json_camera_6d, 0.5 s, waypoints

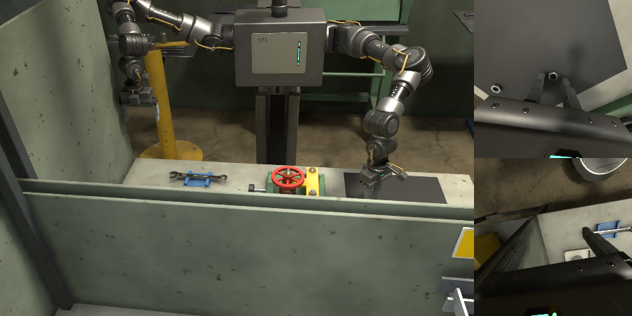R -364 -154 1588, 4 80 60, 100 1 -8, 110. L 463 129 1431, 4 80 60, -83 36 -42, 33. Camera 1019, -4 -80 -60
{"right": {"position": [-0.364, -0.154, 1.588], "rotation": [0.074, -0.602, 0.795, 0.996, 0.011, -0.084], "gripper": 0.110}, "left": {"position": [0.463, 0.129, 1.431], "rotation": [0.550, 0.481, -0.682, -0.834, 0.358, -0.420], "gripper": 0.033}}

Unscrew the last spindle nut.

{"right": {"position": [-0.364, -0.154, 1.588], "rotation": [0.074, -0.602, 0.795, 0.996, 0.011, -0.084], "gripper": 0.110}, "left": {"position": [0.407, 0.068, 1.370], "rotation": [-0.302, 0.582, -0.755, -0.952, -0.145, 0.269], "gripper": 0.033}}
